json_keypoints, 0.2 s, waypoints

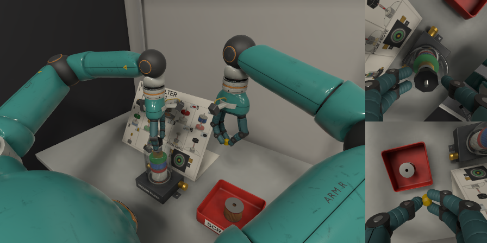R 467 -142 241, 0 0 -100, 28 96 0, 5, tips 0 -13 145, 12 9 146, -12 9 147. L 413 63 202, -1 0 -100, -89 -46 0, 44, tips 0 32 146, 12 -29 147, -12 -29 147. Base. Camera 0 -261 563, 76 43 -50, 49 -87 0
{"right": {"points": [466.6, -141.8, 361.1, 463.7, -153.7, 241.0, 470.7, -129.6, 241.1], "thumb": [0.0, -13.1, 144.7], "index": [11.5, 9.5, 146.2], "middle": [-11.5, 8.7, 146.8]}, "left": {"points": [413.5, 62.6, 321.6, 384.5, 48.5, 201.7, 441.1, 77.5, 201.5], "thumb": [0.0, 31.6, 145.6], "index": [11.5, -29.2, 147.0], "middle": [-11.5, -29.1, 146.6]}, "base": [0.0, 0.0, 0.000]}

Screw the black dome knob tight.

{"right": {"points": [466.5, -142.0, 360.9, 464.2, -151.5, 240.9, 469.8, -132.3, 240.9], "thumb": [0.0, -10.3, 144.1], "index": [11.5, 7.0, 145.1], "middle": [-11.5, 6.2, 145.7]}, "left": {"points": [413.5, 62.4, 321.6, 394.5, 36.7, 201.7, 431.0, 88.0, 201.5], "thumb": [0.0, 31.2, 145.6], "index": [11.5, -28.6, 147.0], "middle": [-11.5, -29.3, 146.5]}, "base": [0.0, -0.1, 0.000]}
